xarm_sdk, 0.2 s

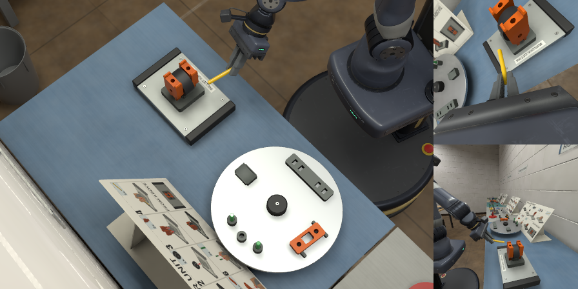R 479 -80 69, 57 19 -80, -1 -97 -24, 9. Base. Camera 842 655 1482, -15 -37 -92, -90 44 -2
arm.set_servo_cartesian([479.1, -79.7, 68.9, -163.5, -33.5, -9.7])
arm.set_gripper_position(68)
base.move(0.0, 0.0, 0.0)

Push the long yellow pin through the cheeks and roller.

arm.set_servo_cartesian([463.8, -120.0, 60.4, -171.7, -40.6, 3.2])
arm.set_gripper_position(0)
